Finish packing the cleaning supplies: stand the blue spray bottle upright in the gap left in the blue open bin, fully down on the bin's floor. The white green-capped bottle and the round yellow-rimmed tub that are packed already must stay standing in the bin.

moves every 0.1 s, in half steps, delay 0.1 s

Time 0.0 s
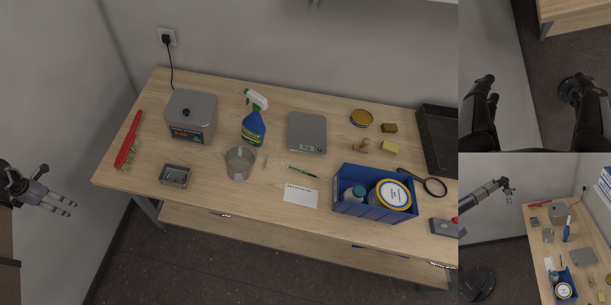C558 R351706329501600508593502462126t518426647i518574647m482574647r482426647e361644301

hold
R502500508503498502500t500505500i500495500m500495500r500505500
R505498519508496507500
R507496532514492512500t500504500i500496500m500496500r500504500
R509494544519488515500t500503500i500496500m500496500r500504500
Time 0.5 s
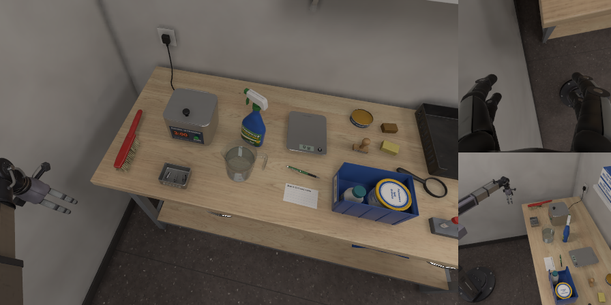C558 R351706332498599512593506465122t518431647i518569647m482569647r482431647e362644302

R513488554522486517500t500503500i500496500m500496500r500504500
R517482560527486517500t500503500
R516478562530486519500t500501500i500501500m500501500r500499500
R516474562530484519500t500508502i500486502m500486502r500514502
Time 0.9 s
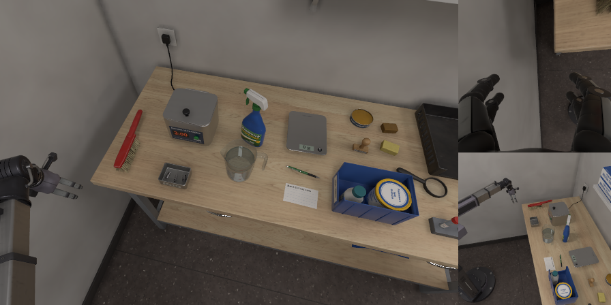C558 R354703344484595528594523477114t518435647i518565647m482565647r482435647e371644303

R518468561531484518500t500501500i500499500m500499500r500501500
R523464561532484516500t500506501i500490502m500490502r500510502
R526460556532486516500t500497498i500506498m500506498r500494498
R531458554531486518500
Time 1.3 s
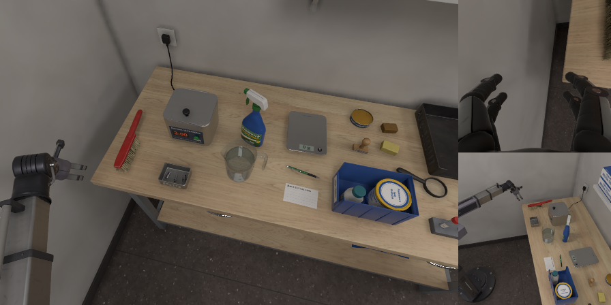C558 R357696358467583545592539495103t518439648i518558649m482558649r482442649e383644306

R545454555532484516500t500496499
R555452554533484514500t500499500
R571450549534486512500
R584450543533488512500
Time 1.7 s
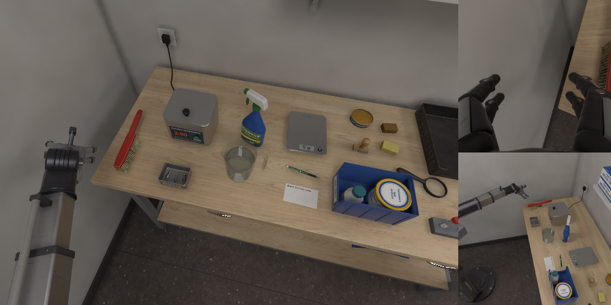C558 R366685370453567558586548515112t518436647i518564646m482564646r482436646e398644309

R594452537529488510500
R598458530527488509500
R600462522524490507500
R601464516523490504500
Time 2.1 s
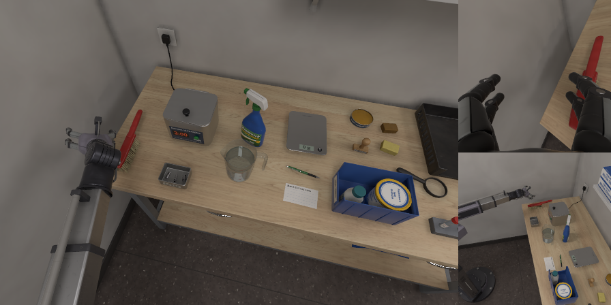C558 R386676377443550565581549533112t518436647i518564646m482564646r482436646e419645312

R605462513521490503500
R603464510521492503500
R602466507521492503500
R605468504521492503500
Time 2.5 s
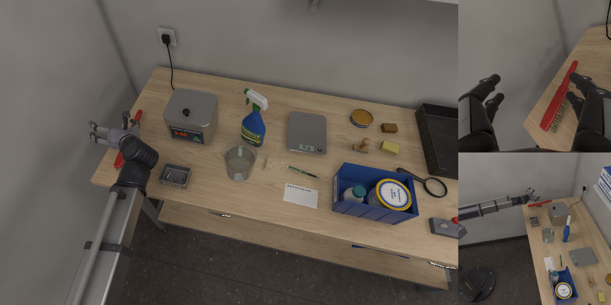C558 R408668380438538568577545546112t518436647i518564646m482564646r482436646e441644314

R607468505521494503500
R605468504521494503500
R605468502521494503500
R603470501521494503500
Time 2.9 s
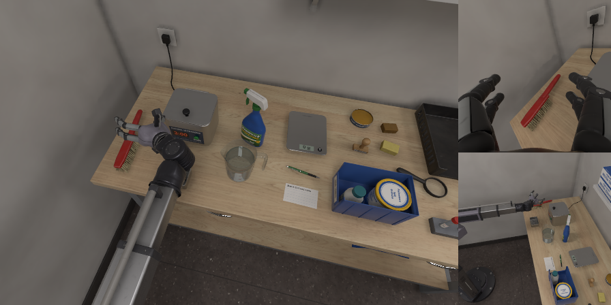C558 R431660381433526570574538556112t518436647i518564646m482564646r482436646e463644314

R605468502521496503500
R605468502520496502500
R605466502521496500500
R603466501521498500500
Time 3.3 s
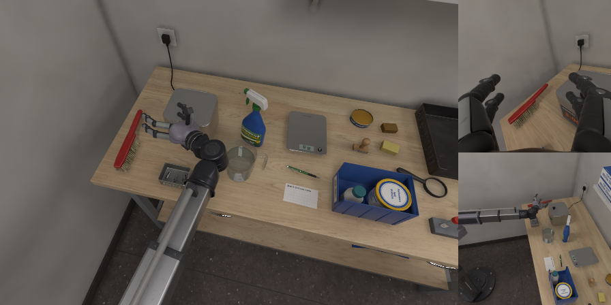C558 R453653382430514570571530564112t518436647i518564646m482564646r482436646e485645315

R606466500521498500500
R606468500521498500500
R607468501522498498500
R603472501522498498500
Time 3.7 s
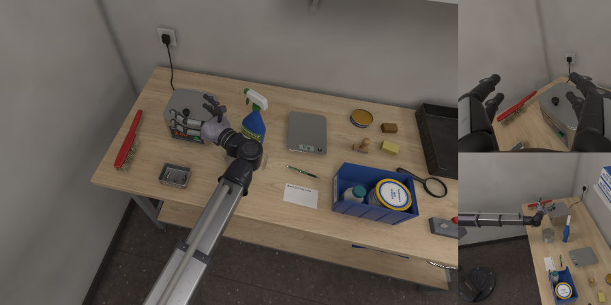C558 R476646382429503571570520569112t518436647i518564646m482564646r482436646e506644317

R605474502522500498500
R607476505520500497500
R606480512517498498500
R608486520514496496500
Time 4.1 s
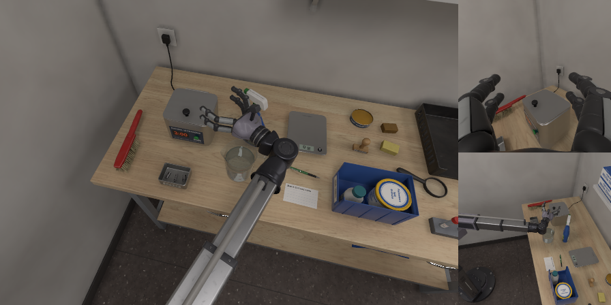C558 R499641383429494570569508572112t518436647i518564646m482564646r482436646e526644319

R605494530510496494500
R601502541507496492500
R589510550502494492500
R572516555497492494500
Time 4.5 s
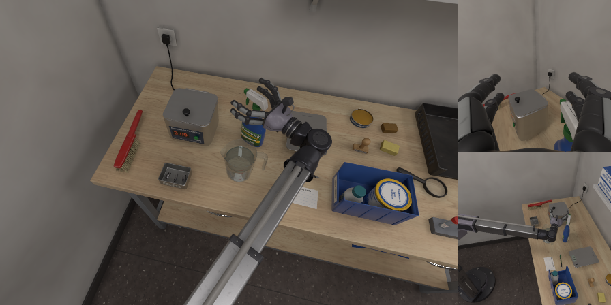C558 R520640390426493567567500574112t518436647i518564646m482564646r482436646e549644328

R556518552494494494500
R541516541494496494500
R529512530496496495500
R520510521
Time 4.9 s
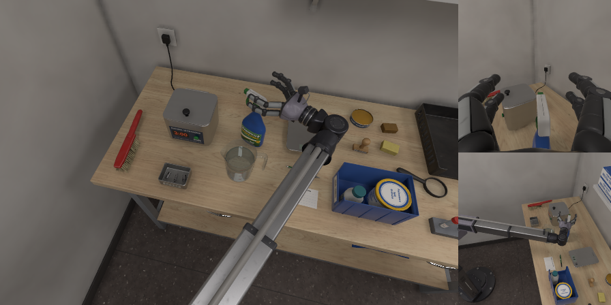C558 R531643400423498564564500577112t518436647i518564646m482564646r482436646e563644341

R511506513498500499500
R504502505498500499500
hold
R500500500
hold
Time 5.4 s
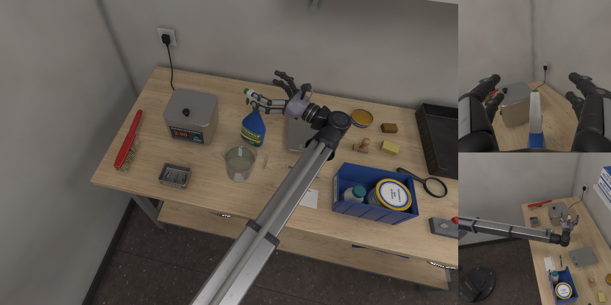C558 R533645403422500563563500578112t518436647i518564646m482564646r482436646e566645344

R500504500
R500516500e500516500
R500534500e500532500
R500550500e500544500
R500558500e500546500
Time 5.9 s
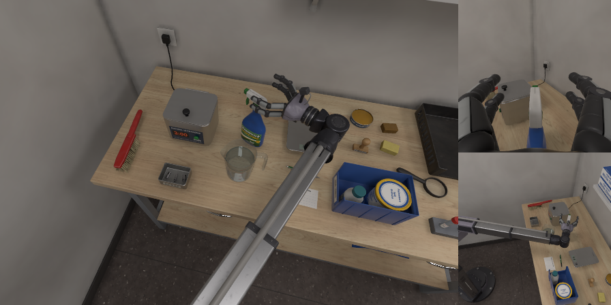C558 R533650403422500563563500578112t518436647i518564646m482564646r482436646e566648344

R500556500e500544500
R500552500e500544500
R500550500e500544500
R500546500e500544500
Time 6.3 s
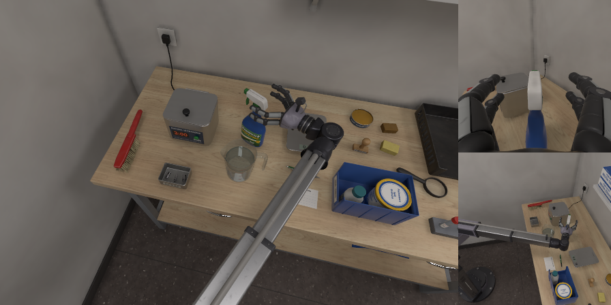C558 R533660403422502563563500578112t518436647i518564646m482564646r482436646e566658344

R500534500e500542500
hold
hold
hold
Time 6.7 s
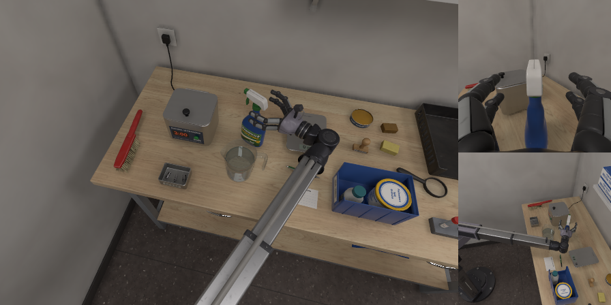C558 R533666403422500563563500578112t518436647i518564646m482564646r482436646e566666344

R493500505t500507500i500494500m500494500r500506500
R486502513t500513500i500488500m500488500r500512500
R482500515t500512500i500487500m500487500r500513500
R483500513i500487500m500487500r500513500
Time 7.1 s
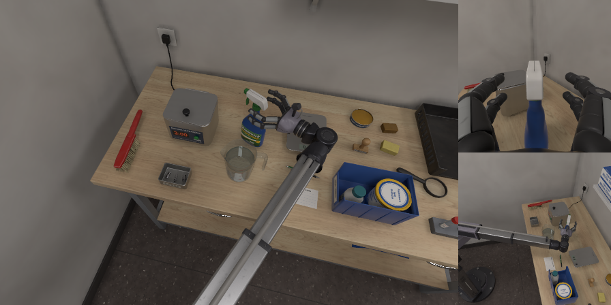C558 R532666404422500563563500578095t518446647i518556646m482556646r482444646e565666345

Rt500503500i500487500m500487500r500513500
Rt500503500i500487500m500487500r500513500
Rt500506500i500488500m500488500r500512500
Rt500508500i500488500m500488500r500512500
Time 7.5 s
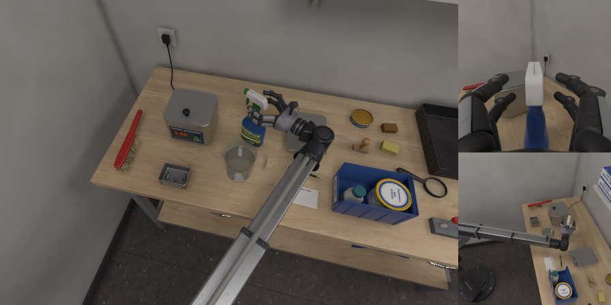C558 R530666406422500563563500578073t518451647i518540646m482540646r482460646e563666347

Rt500509500i500488500m500488500r500512500
Rt500509500i500488500m500488500r500512500
Rt500512500i500488500m500488500r500512500
Rt500512500i500488500m500488500r500512500
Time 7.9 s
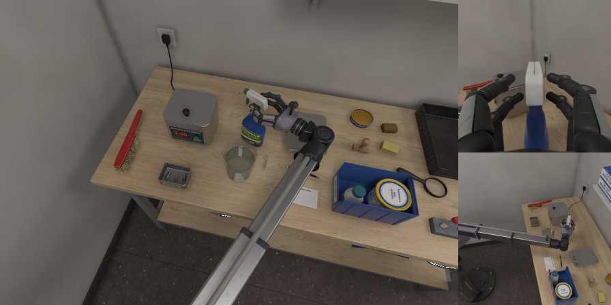C558 R530666406422500563563500578048t518463647i518526646m482526646r482474646e563666347

Rt500512500i500488500m500488500r500512500
Rt500512500i500493500m500501500r500499500
Rt500512500i500501500m500502499
Rt500512499
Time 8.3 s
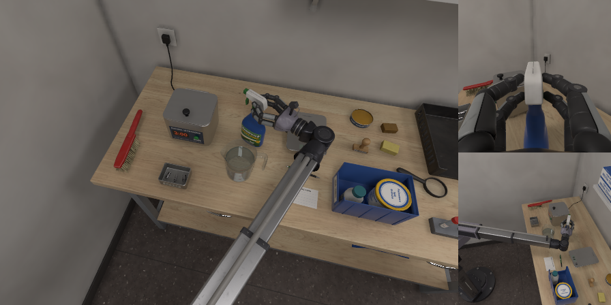C558 R530666405422500563563500578025t518476647i518518647m482522648r482477648e563666347

Rt500507497i500483494m500481494r500520494
Rt500517490i500462480m500460481r500537482
R499500502t500529481i500449464m500448466r500549468
R499494502t500531481m500449466r500551466
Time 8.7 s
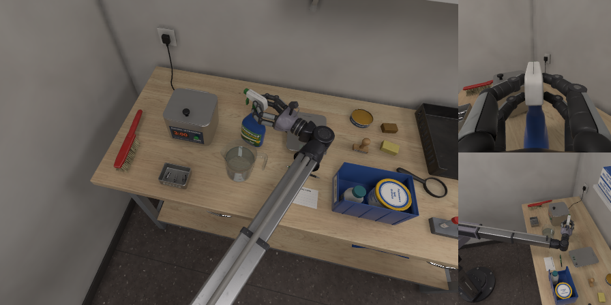C558 R530666406422500563563500578018t518482646i518516647m482520646r482478647e563666347

R500482500m500451467e500482500
R500466500e500468500
R499450497e500460500
R499438497e500454500
